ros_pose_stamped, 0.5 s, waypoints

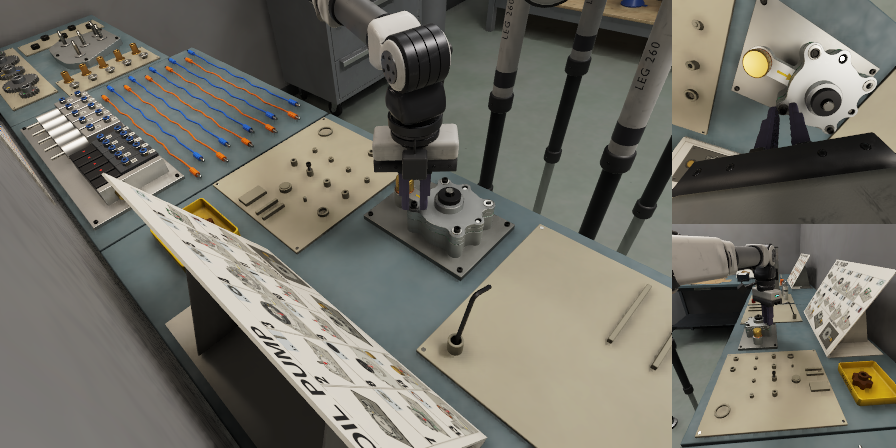R 618 132 68, 0 0 -100, -78 62 0, 15. Base. Camera 923 521 527, -28 -65 -71, -85 51 -13
pose: {position: {x: 0.6177, y: 0.1316, z: 0.0676}, orientation: {x: -0.436, y: 0.900, z: 0.000, w: 0.001}}
gripper: {position: 0.0154}
base: {forward: 0.0000, left: 0.0000, turn_left: 0.000}

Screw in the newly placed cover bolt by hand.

pose: {position: {x: 0.6172, y: 0.1317, z: 0.0675}, orientation: {x: -0.435, y: 0.900, z: 0.000, w: 0.001}}
gripper: {position: 0.0065}
